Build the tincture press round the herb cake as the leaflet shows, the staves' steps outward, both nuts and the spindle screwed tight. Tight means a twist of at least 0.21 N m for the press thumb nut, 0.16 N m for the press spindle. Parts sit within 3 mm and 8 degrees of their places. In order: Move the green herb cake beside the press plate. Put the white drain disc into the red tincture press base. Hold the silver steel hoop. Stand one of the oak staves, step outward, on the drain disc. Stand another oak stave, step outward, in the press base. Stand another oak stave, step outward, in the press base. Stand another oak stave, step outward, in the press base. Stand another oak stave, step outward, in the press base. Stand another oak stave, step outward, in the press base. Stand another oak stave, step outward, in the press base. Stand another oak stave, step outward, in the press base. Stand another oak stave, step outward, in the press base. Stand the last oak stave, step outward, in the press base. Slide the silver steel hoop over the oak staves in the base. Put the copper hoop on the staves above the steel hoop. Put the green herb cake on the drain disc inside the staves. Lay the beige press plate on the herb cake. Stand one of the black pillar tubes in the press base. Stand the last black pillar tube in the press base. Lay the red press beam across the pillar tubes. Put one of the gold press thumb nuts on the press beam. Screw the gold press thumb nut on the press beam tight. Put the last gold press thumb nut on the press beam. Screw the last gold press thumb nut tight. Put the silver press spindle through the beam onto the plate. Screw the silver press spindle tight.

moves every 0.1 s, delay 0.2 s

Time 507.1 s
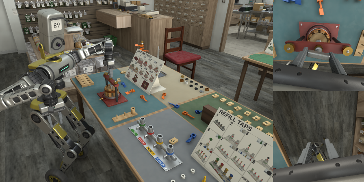C528 R396660455500600500418500443038e327627449 L450653596500600500525500403060e438612665

L500501499500554501500
L500500500500553500500
L500500500500547500500e501503500
L500500500500536500500
L500500500500522500500
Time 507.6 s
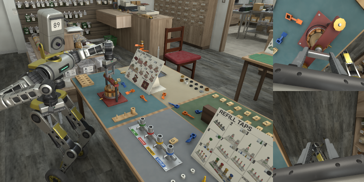C528 R396660455500600500418500443038e327627449 L450653596500600500435500424060e439615665

L500500500500510500500
hold
hold
L500500500500499500518
hold
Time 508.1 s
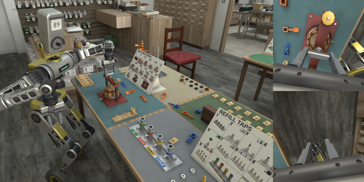C528 R396660455500600500418500443038e327626449 L450654596500600500416500445060e440616665

L500500500500500500500
hold
L500500500500498500500
L500500500500488500500
L500500500500476500500
L500500500500462500500
